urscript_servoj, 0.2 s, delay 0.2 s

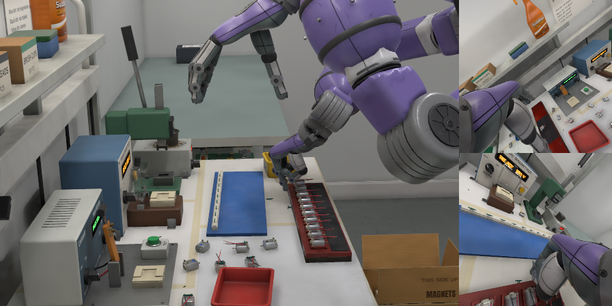R joints 96 55 -99 123 27 -93 107, 457 -253 49, -2 -14 -99, 83 -55 6, 0, tips 21 44 80, 17 47 124, 6 44 74, -10 40 66. L joints 94 42 -21 108 53 -115 31, 534 264 371, 0 0 -100, -100 0 0, 96, tips 15 12 123, 21 -106 124, 4 -106 125, -13 -107 122. Torso joints 405. Base. Camera 492 1248 570, 6 -96 -28, -100 -5 -3
servoj([1.6742, 0.9680, -1.7316, 2.1399, 0.4633, -1.6262, 1.8723]) # right
rq_move(255) # right
set_thumb([0.021, 0.044, 0.080]) # right
set_index([0.017, 0.047, 0.124]) # right
set_middle([0.006, 0.044, 0.074]) # right
set_ring([-0.010, 0.040, 0.066]) # right
servoj([1.6408, 0.7394, -0.3695, 1.8802, 0.9270, -2.0038, 0.5334]) # left
rq_move(0) # left
set_thumb([0.015, 0.012, 0.123]) # left
set_index([0.021, -0.106, 0.124]) # left
set_middle([0.004, -0.106, 0.125]) # left
set_ring([-0.013, -0.107, 0.122]) # left
set_torso([0.405])
set_base([0.000, 0.000, 0.0000])

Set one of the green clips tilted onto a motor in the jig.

servoj([1.6678, 1.2351, -1.8482, 2.2375, 0.1171, -1.0155, 1.6007]) # right
set_thumb([0.021, 0.044, 0.081]) # right
set_index([0.017, 0.048, 0.124]) # right
set_middle([0.006, 0.044, 0.075]) # right
servoj([1.6436, 0.7390, -0.3702, 1.8797, 0.9264, -2.0051, 0.5331]) # left
set_base([0.000, 0.000, 0.0001])
